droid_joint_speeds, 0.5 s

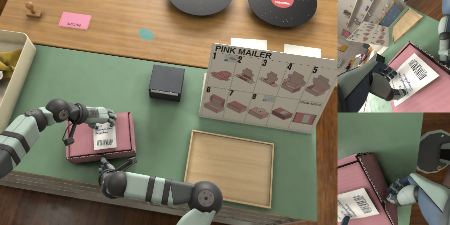R joints 97 35 87 123 65 19 148, 481 -44 48, 79 49 -36, -37 -8 -93, 2, tips 12 32 105, 20 47 105, 5 48 105, -8 34 56. L joints 121 -6 15 62 -28 -35 -41, 596 -40 83, 2 -1 -100, -28 96 -1, 40, tips 11 -14 105, 17 -66 105, 3 -67 106, -11 -66 102. Torso joints 616. Base. Camera 224 -263 1100, 38 0 -92, 1 -100 1

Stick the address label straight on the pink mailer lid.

[0.00, 0.00, 0.00, 0.00, 0.00, 0.00, 0.00, 0.94, 0.002, -0.002, -0.002, 0.000, 0.000, 0.000, 0.000, 0.000, 0.000, 0.000, 0.000, 0.000, 0.13, -0.02, -0.01, 0.25, 0.00, 0.14, -0.01, 0.48, 0.002, 0.001, -0.001, 0.000, 0.000, 0.000, 0.001, 0.003, 0.000, 0.000, 0.000, 0.000, 0.000, 0.000, 0.000, 0.000]
